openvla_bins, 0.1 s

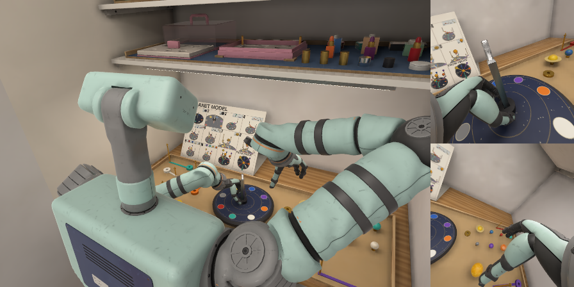R 202 102 765, -1 81 58, 87 -28 41, 81, tips 13 -10 103, 18 89 104, 3 89 105. L 106 216 1049, 49 86 17, -49 43 -75, 18, tips 12 -18 104, 12 -59 105, 5 -38 53. Base. Camera 737, -6 -88 -48

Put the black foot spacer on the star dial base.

128 128 128 128 128 128 255 128 128 128 128 128 128 128 128 128 128 128 128 128 128 128 11 127 135 130 127 121 130 128 128 128 128 128 128
